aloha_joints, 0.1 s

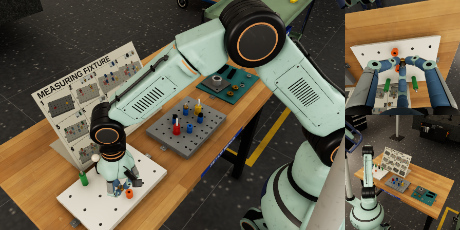R joints -43 33 93 -7 48 -6, 381 369 939, 0 1 -100, 59 81 1, 13, tips 0 -15 146, 13 7 146, -12 7 146. Torso joints 281. Base. Camera 4 610 1619, 45 -57 -69, -78 -63 1
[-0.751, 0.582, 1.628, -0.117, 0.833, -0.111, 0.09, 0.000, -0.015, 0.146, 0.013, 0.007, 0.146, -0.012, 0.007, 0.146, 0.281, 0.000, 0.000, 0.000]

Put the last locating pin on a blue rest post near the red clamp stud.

[-0.671, 0.505, 1.750, -0.111, 0.789, -0.206, 0.00, 0.000, -0.007, 0.143, 0.003, 0.002, 0.141, -0.002, 0.002, 0.141, 0.281, 0.000, 0.000, 0.000]
